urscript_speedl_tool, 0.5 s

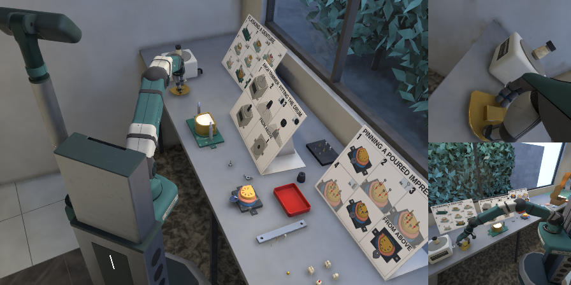R -165 1112 1698, 13 99 1, -6 0 100, 47, tips 15 15 124, 21 78 126, 4 77 125. Base. Camera 1940, 0 66 75, 100 0 0

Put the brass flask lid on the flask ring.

speedl(in_tool([-0.019, -0.014, 0.007, 0.02, 0.10, 0.18]), a=5)
rq_move(130)
set_thumb([0.000, 0.000, 0.000])
set_index([0.000, 0.000, 0.000])
set_middle([0.000, 0.000, 0.000])
set_base([0.000, 0.000, 0.000])
